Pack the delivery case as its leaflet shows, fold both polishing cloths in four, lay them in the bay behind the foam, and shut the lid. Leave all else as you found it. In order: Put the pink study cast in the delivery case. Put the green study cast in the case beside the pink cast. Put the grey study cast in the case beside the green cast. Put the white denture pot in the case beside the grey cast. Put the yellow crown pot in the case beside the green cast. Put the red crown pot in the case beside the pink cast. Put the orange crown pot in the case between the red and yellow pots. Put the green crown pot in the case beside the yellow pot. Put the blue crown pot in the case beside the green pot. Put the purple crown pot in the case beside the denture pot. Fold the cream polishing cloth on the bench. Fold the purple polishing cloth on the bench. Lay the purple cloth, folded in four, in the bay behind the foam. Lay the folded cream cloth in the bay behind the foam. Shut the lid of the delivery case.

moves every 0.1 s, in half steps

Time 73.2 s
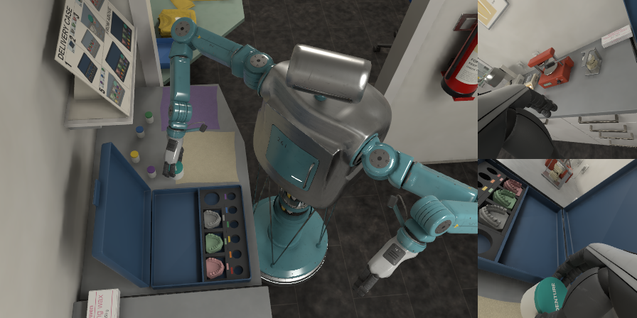C557 R454839455500600501464500407048t516514624i521577625m504577625e463763543 L589760333500600500571500570096t515512623i521394624m504394625e668746368

R557498441500476500500
R563500445498476501500
R566502451498476499500
R568502454499474498500
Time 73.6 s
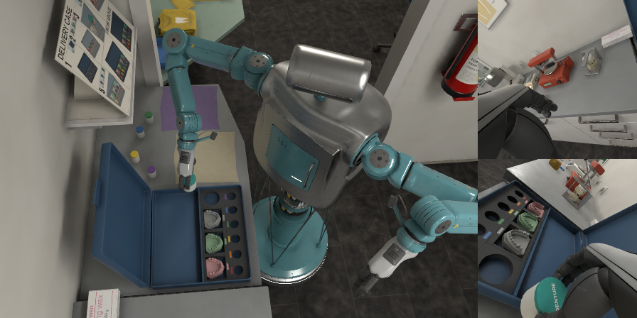C557 R466839442499600500481500402048t516514624i521577625m504577625e456765532 L589760333500600500571500570096t515512623i521394624m504394625e668746368

R569502458500474500500e476506436
R572508468500478500500
R570514477500484500500
R553520488
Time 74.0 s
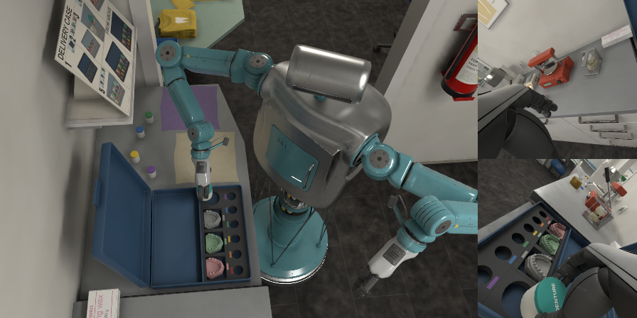C557 R483841434499600500499500400048t516514624i521577625m504577625e452768519 L590760333500600500571500570096t515512623i521394624m504394625e668746368

R530524497
R513518500
hold
hold
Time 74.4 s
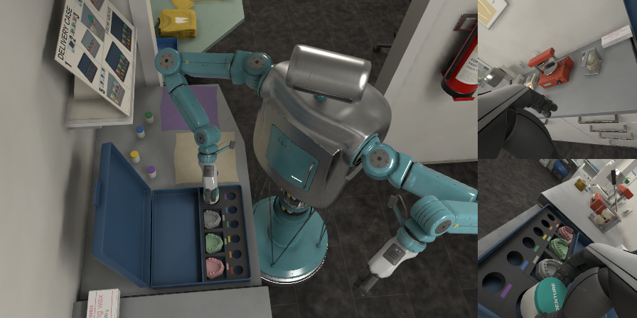C557 R487844433500600500500500400048t516514624i521577625m504577625e451771517 L590760333500600500571500570096t515512623i521394624m504394625e668746368

hold
R500502500
R498508501
R499512502
R501512502
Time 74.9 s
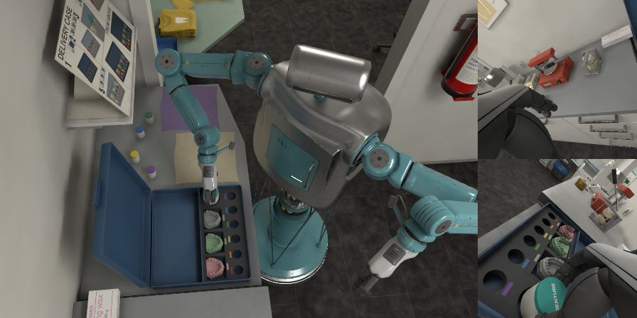C557 R487846434500600500500500400048t516514624i521577625m504577625e451772517 L590760333500600500571500570096t515512623i521394624m504394625e668746368

R500510500
R500510500
R498512501t500528494i500483497m501490498
R498498501
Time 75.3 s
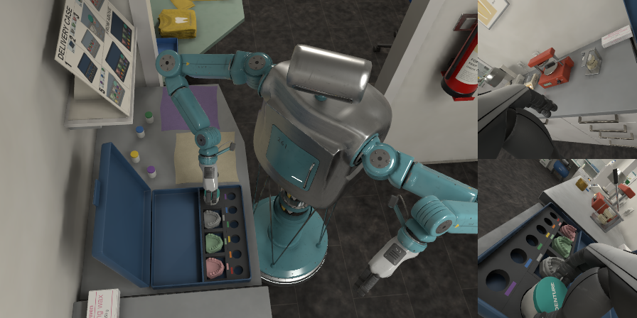C557 R487847433500600500500500400048t517514624i522577625m504577625e452773516 L590760333500600500571500570096t515512623i521394624m504394625e668746368

hold
hold
hold
hold
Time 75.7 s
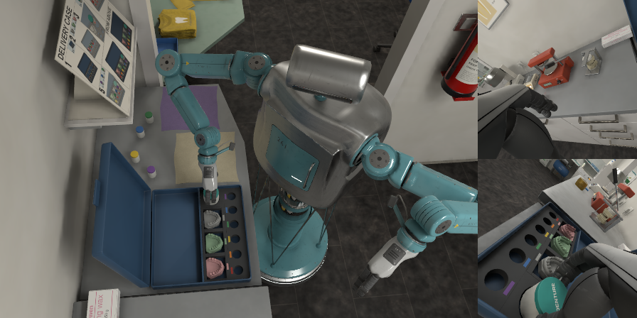C557 R487847434500600500500500400048t514514624i522577625m504578625e451773516 L590760333500600500571500570096t515512623i521394624m504394625e668746368

hold
hold
R502500499
R502504499
R501506498t503528495
